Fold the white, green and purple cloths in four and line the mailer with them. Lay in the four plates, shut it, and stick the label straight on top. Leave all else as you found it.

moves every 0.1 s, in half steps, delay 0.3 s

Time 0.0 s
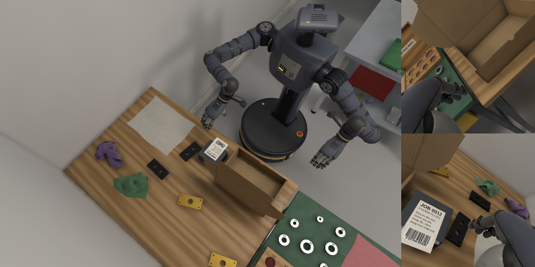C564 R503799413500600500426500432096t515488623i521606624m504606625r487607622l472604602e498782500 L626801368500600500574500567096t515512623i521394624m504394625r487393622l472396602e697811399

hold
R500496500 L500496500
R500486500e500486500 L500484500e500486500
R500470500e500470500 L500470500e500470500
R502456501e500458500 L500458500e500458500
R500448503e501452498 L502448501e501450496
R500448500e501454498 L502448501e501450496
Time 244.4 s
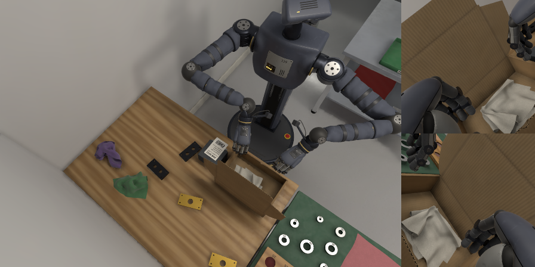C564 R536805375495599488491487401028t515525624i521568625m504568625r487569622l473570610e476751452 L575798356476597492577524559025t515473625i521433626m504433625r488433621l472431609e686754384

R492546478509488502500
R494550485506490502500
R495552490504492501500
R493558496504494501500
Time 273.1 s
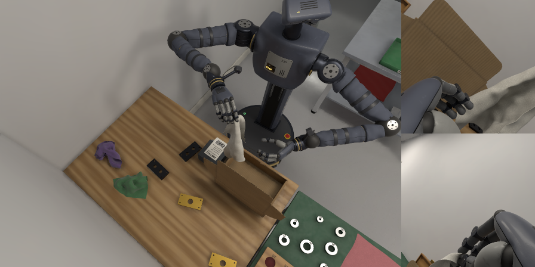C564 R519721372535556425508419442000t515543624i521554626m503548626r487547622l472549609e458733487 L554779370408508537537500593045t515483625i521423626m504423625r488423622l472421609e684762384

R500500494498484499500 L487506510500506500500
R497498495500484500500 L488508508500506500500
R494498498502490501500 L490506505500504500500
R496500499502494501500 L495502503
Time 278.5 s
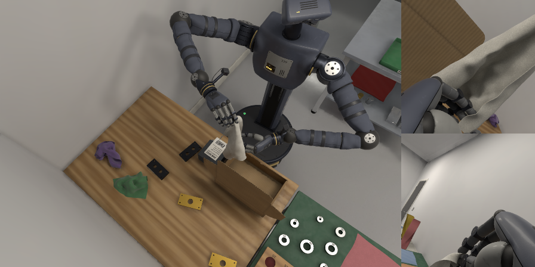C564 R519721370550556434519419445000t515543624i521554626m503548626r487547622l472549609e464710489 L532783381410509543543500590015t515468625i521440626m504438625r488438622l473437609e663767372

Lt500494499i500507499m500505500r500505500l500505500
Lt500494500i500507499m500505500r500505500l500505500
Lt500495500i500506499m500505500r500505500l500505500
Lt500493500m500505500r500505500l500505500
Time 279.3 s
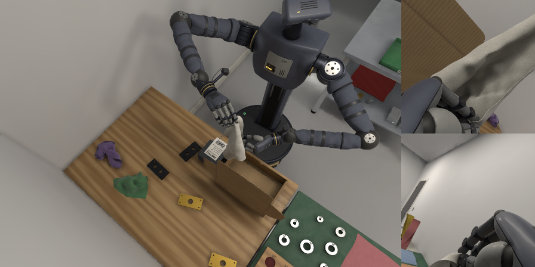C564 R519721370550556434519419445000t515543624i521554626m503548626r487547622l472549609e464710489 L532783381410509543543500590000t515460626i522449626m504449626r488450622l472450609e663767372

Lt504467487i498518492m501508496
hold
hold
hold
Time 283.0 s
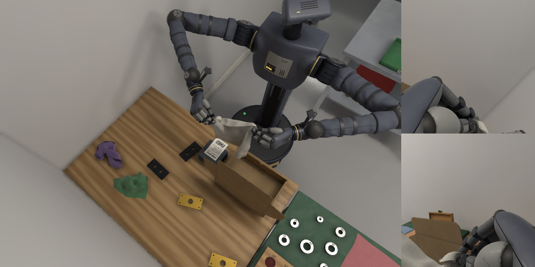C564 R499753389565552444454468417000t515543624i521555626m503548626r487547622l472549609e455734512 L540733367412514545547514587000t514455625i521449626m505450626r488453622l472452609e672724376

R505526507497516476500 L482468500496500502500
R505526507497518476500 L480468502497502500500
R505526507495518475500 L477470502496502499500
R505524507495518475500 L477472502
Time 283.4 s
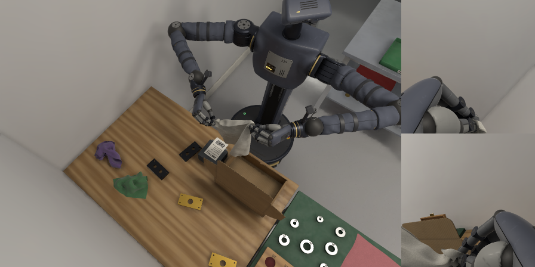C564 R500759390566541436440477424000t515543624i521555626m503548626r487547622l472549609e455751514 L537725366412515545547517586000t514455625i521449626m505450626r488453622l472452609e668717377

R506524508494518476500 L476474503497500500500
R506522508492518478500 L476476503496500502500
R505516507494514485500 L482482503
R503508505498510490500 L489488504
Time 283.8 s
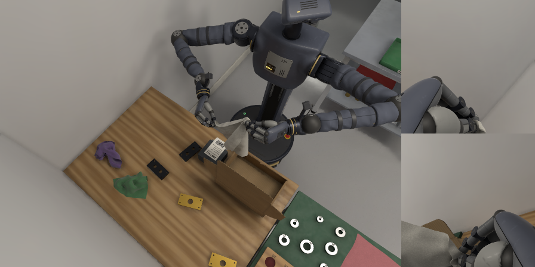C564 R500764391562527426427487433000t515543624i521555626m503548626r487547622l472549609e457764516 L532719367413517546548519585000t514455625i521449626m505450626r488453622l472452609e663711377

R502504501 L496494502
R503502500498500499500
R501500498498500499500
R500500500
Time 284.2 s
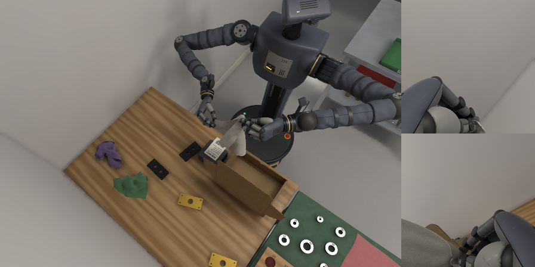C564 R501766392557518420420493441000t515543624i521555626m503548626r487547622l472549609e459771516 L528716368413517546548521585000t513455625i521449626m505450626r488453622l472452609e660708377

hold
hold
hold
R499502504
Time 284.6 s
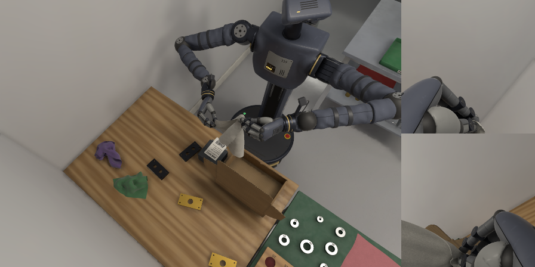C564 R501766392557517420420493441000t515543624i521555626m503548626r487547622l472549609e460772516 L528716367413517546548520585000t513455625i521449626m505450626r488453622l472452609e660709377

R498504512500502497500t502516493i499491496m502498497r500505501l499505501
R498506524498506493500t500495499i500507499m501512500r499517501l497515502
R496506533496510492500t500477500i500517500m500522500r499529501l499525501e514528533
R497508537496510489500t499472501i500519500m500525500r500519499l502524499e520536538
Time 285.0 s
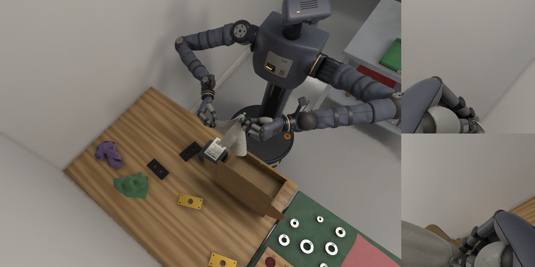C564 R501767392557517420419493441000t515543624i521555626m503548626r487548622l472549609e460772517 L528716367413517546548520585000t513455625i521449626m505450626r488453622l472452609e660709377

R499508536496510489500i500516500m501516499r501508498e521532534
R498506527496508492500t500491500i500507500m501508499r501505499e518524528 L500498500498500499500
R499506517e513518519 L500500500
R499504507500502497500m500501500 Le500494503
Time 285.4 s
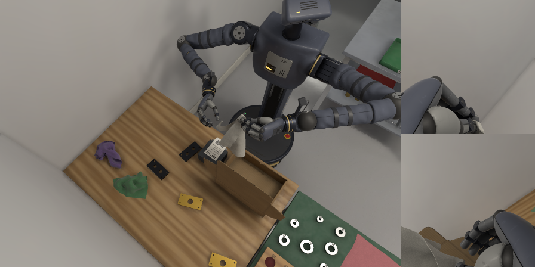C564 R500768399553511416415497447036t515521624i521573626m503573626r487573622l472576610e463778525 L528715368413517546548520585000t513455625i521449626m505450626r488453622l472452609e660709377

hold
hold
hold
hold
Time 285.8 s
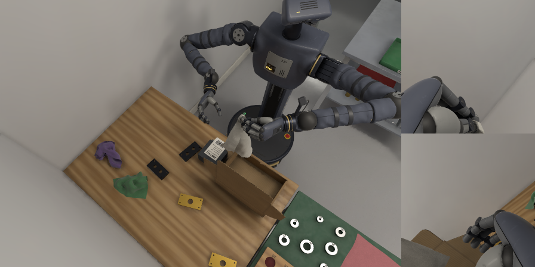C564 R500769403550509414414500450045t515516624i521577626m504577625r487577622l472579609e465780527 L528715368413517545548521585000t513455625i521449626m505450626r488453622l472452609e660708377

hold
hold
hold
hold
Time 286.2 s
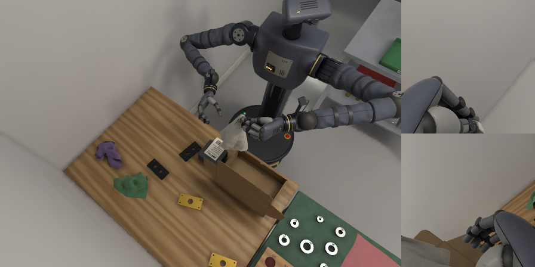C564 R500769402550509414414500450045t515516624i521577626m504577625r487577622l472579609e465780527 L528716368413517545548521585000t513455625i521449626m505450626r488453622l472452609e660708377

hold
hold
hold
hold
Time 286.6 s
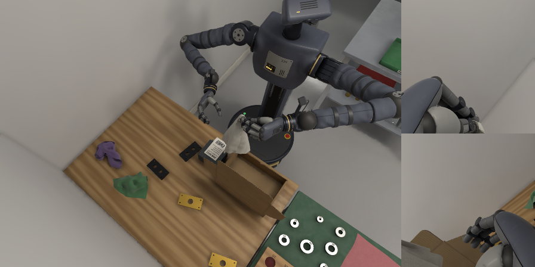C564 R500769402550509414414500450045t515516624i521577626m504577625r487577622l472579609e465780527 L528716368413517545548521585000t513455625i521449626m505450626r488453622l472452609e660708377

hold
hold
hold
hold
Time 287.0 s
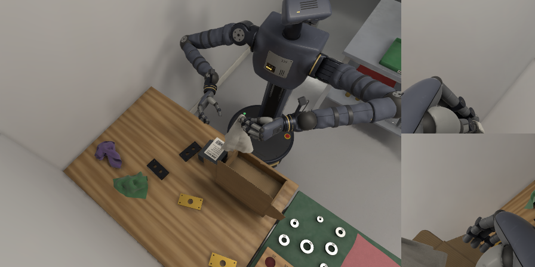C564 R500769402550509414414500450045t515516624i521577626m504577625r487577622l472579609e465780527 L528716368413517545548521585000t513455625i521449626m505450626r488453622l472452609e660708377

hold
hold
hold
hold
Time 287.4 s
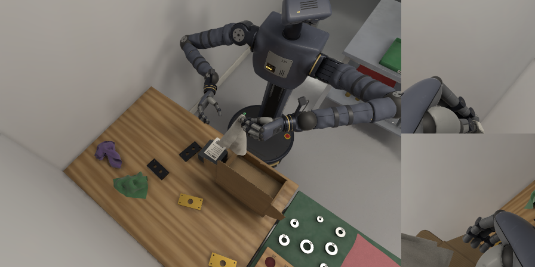C564 R500769402550509414414500450045t515516624i521577626m504577625r487577622l472579609e465780527 L528715368413517545548521585000t513455625i521449626m505450626r488453622l472452609e660708377

hold
hold
hold
hold
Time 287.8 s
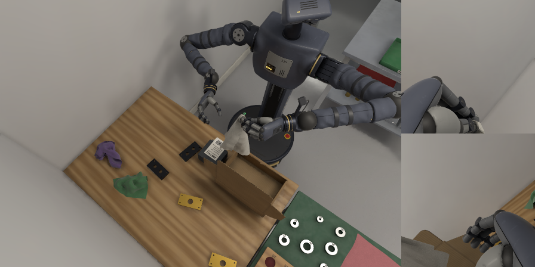C564 R500769402550509414414500450045t515516624i521577626m504577625r487577622l472579609e465780527 L528715368413517545548521585000t513455625i521449626m505450626r488453622l472452609e660708377

hold
hold
hold
hold
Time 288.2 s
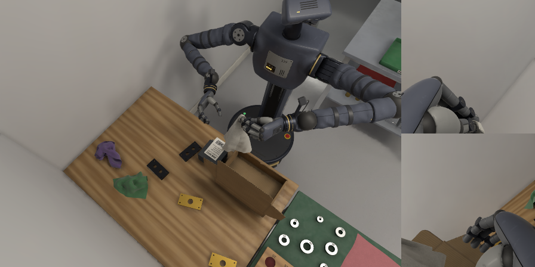C564 R500769402550509414414500450045t515516624i521577626m504577625r487577622l472579609e465780527 L528715368413517545548521585000t513455625i521449626m505450626r488453622l472452609e660708377

hold
hold
hold
hold
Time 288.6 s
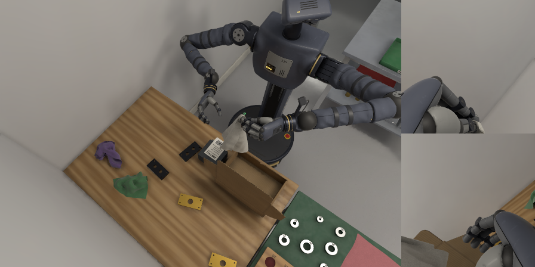C564 R500769402550509414414500450045t515516624i521577626m504577625r487577622l472579609e465780527 L528715368413517545548521585000t513455625i521449626m505450626r488453622l472452609e660708377

hold
hold
hold
hold
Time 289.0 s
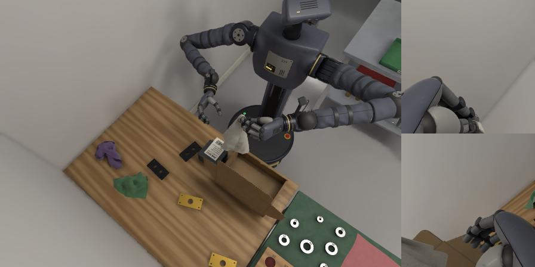C564 R500769402550509414414500450045t515516624i521577626m504577625r487577622l472579609e465780527 L528715368413517545548521585000t513455625i521449626m505450626r488453622l472452609e660708377

hold
hold
hold
hold
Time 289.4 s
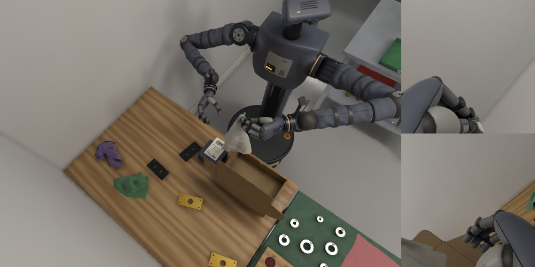C564 R500769402550509414414500450045t515516624i521577626m504577625r487577622l472579609e465780527 L528715368413517545548521585000t513455625i521449626m505450626r488453622l472452609e660708377

hold
hold
hold
hold
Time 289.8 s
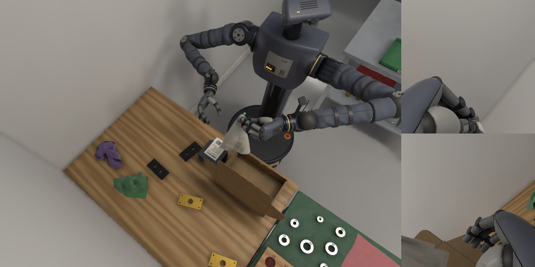C564 R500769402550509414414500450045t515516624i521577626m504577625r487577622l472579609e465780527 L528715368413517545548521585000t513455625i521449626m505450626r488453622l472452609e660708377

hold
hold
hold
hold
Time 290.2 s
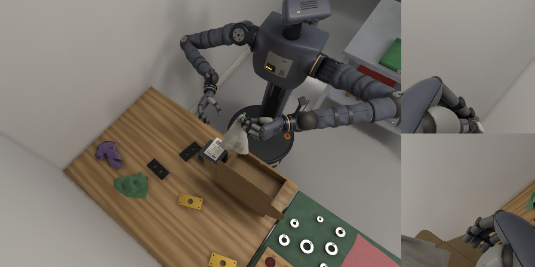C564 R500769402550509414414500450045t515516624i521577626m504577625r487577622l472579609e465780527 L528715368413517545548521585000t513455625i521449626m505450626r488453622l472452609e660708377

hold
hold
hold
hold
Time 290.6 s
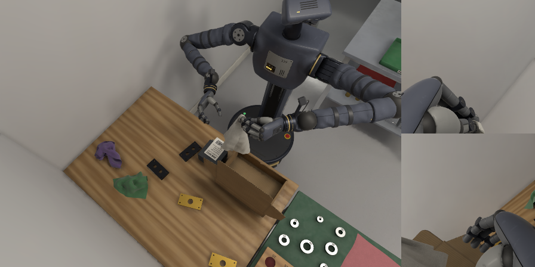C564 R500769402550509414414500450045t515516624i521577626m504577625r487577622l472579609e465780527 L528715368413517545548521585000t513455625i521449626m505450626r488453622l472452609e660708377

hold
hold
hold
hold
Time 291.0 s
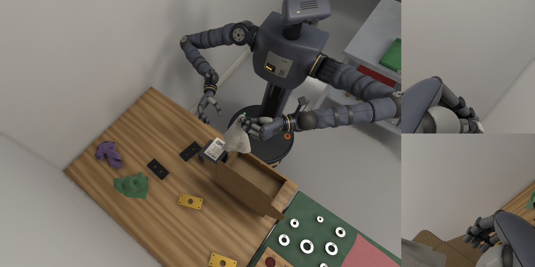C564 R500769402550509414414500450045t515516624i521577626m504577625r487577622l472579609e465780527 L528715368413517545548521585000t514455625i521449626m505450626r488453622l472452609e660708377

hold
hold
hold
hold
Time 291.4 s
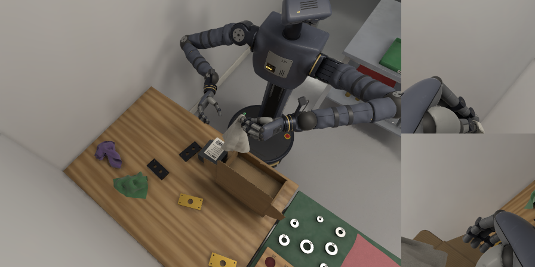C564 R500769402550509414414500450045t515516624i521577626m504577625r487577622l472579609e465780527 L528715368413517545548521585000t514455625i521449626m505450626r488453622l472452609e660708377

hold
hold
hold
hold
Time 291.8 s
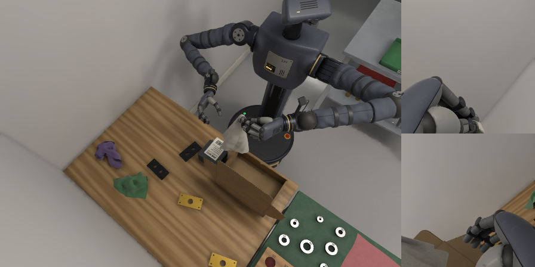C564 R500769402550509414414500450045t515516624i521577626m504577625r487577622l472579609e465780527 L528715368413517545548521585000t514455625i521449626m505450626r488453622l472452609e660708377

hold
hold
hold
hold
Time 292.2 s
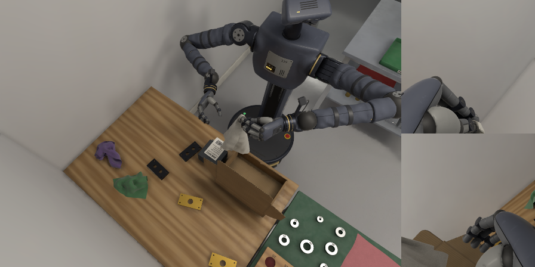C564 R500769402550509414414500450045t515516624i521577626m504577625r487577622l472579609e465780527 L528715368413517545548521585000t514455625i521449626m505450626r488453622l472452609e660708377

hold
hold
hold
hold
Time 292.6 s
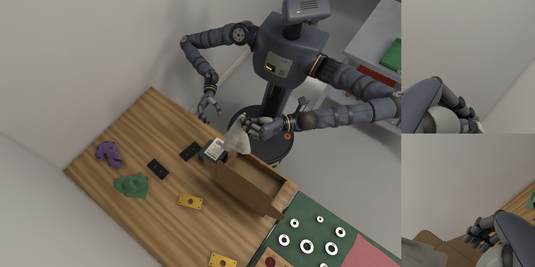C564 R500769402550509414414500450045t515516624i521577626m504577625r487577622l472579609e465780527 L528715368413517545548521585000t514455625i521449626m505450626r488453622l472452609e660708377

hold
hold
hold
hold
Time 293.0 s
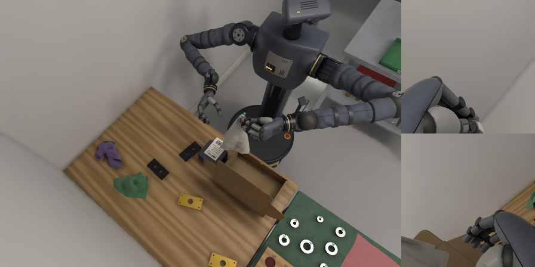C564 R500769402550509414414500450045t515516624i521577626m504577625r487577622l472579609e465780527 L528716368413517545548521585000t514455625i521449626m505450626r488453622l472452609e660708377

hold
hold
hold
hold
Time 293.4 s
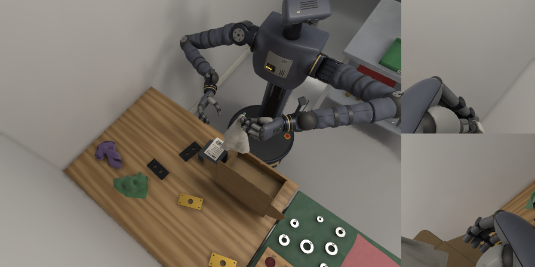C564 R500769402550509414414500450045t515516624i521577626m504577625r487577622l472579609e465780527 L528715368413517545548521585000t514455625i521449626m505450626r488453622l472452609e660708377

hold
hold
hold
hold
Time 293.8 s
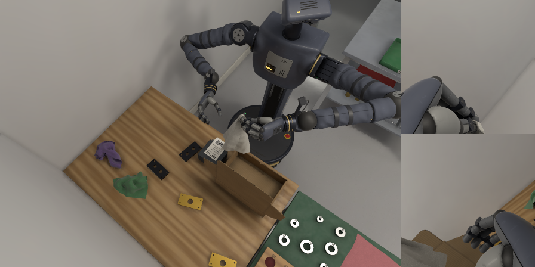C564 R500769402550509414414500450045t515516624i521577626m504577625r487577622l472579609e465780527 L528715368413517545548521585000t514455625i521449626m505450626r488453622l472452609e660708377

L500500500504500498500
Re506510500 L500500500510498498500
R503498500 L500500500515496494500
R504498498e505514497 L497500500521496494500e492462519
R504498498e504512495 L496498499525496492500
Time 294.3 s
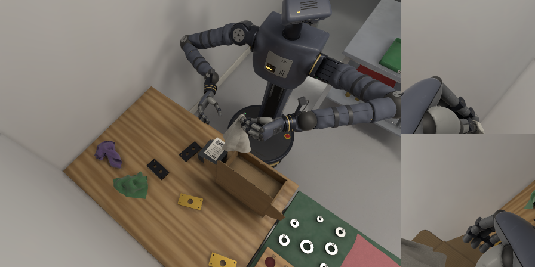C564 R500769402550509414414500450045t515516624i521577626m504577625r487577622l472579609e466781527 L528716367413517546548518586000t514455625i521449626m505450626r488453622l472452609e660707378

R504500498 L497500497526496491500
R505498497 L497500497526496491500
R507498498 L497500497526494491500
R507498498500498500500 L498500499526496491500m500509495
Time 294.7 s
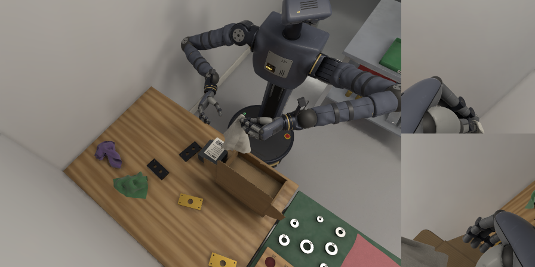C564 R501769402550509414414500450045t515516624i521577626m504577625r487577622l472579609e466783526 L528715367412514546546502589000t514455625i521449626m505450626r488453622l472452609e658699382

R506498500 L497500500526496491500
R504500498 L497500497527496489500
R504500498 L497500497527496489500e492488506
R505500497 L497500497526498491500
